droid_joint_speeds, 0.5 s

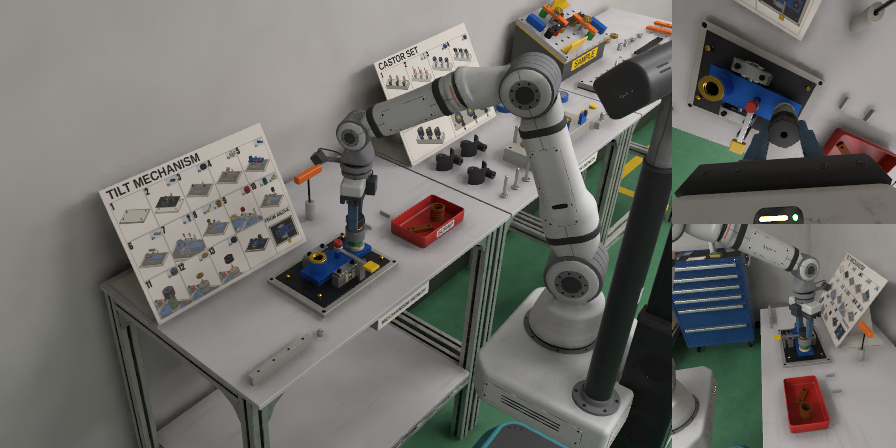R joints -15 16 106 0 59 169, 525 126 114, 0 0 -100, 43 -90 0, 39. Torso joints 404. Camera -320 1263 1081, 51 -64 -57, -78 -62 0

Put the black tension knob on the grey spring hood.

[0.00, 0.00, 0.00, 0.00, 0.00, 0.00, 0.53, 0.000]
